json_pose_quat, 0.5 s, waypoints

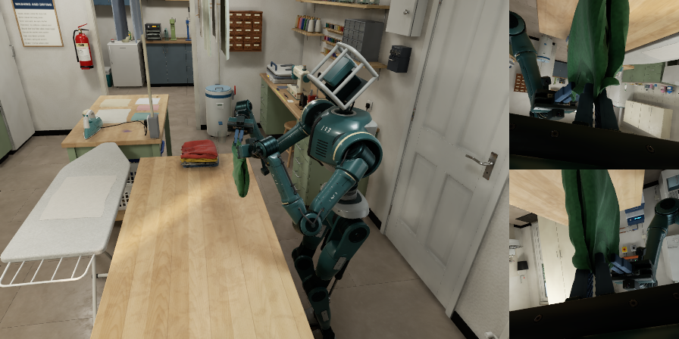R 462 -41 1224, 23 85 -47, -97 24 -6, 6. L 459 70 1226, 31 -83 -47, 95 32 6, 5. Base. Camera 624 1301 1790, -15 -88 -46, -99 16 2
{"right": {"position": [0.462, -0.041, 1.224], "rotation": [0.420, -0.541, 0.664, 0.299], "gripper": 0.006}, "left": {"position": [0.459, 0.070, 1.226], "rotation": [0.434, 0.512, 0.687, -0.279], "gripper": 0.005}, "base": [0.000, 0.000, 0.000]}

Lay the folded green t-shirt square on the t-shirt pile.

{"right": {"position": [0.462, -0.042, 1.224], "rotation": [0.419, -0.541, 0.665, 0.299], "gripper": 0.000}, "left": {"rotation": [0.434, 0.511, 0.688, -0.278], "gripper": 0.000}, "base": [0.004, -0.089, 0.002]}
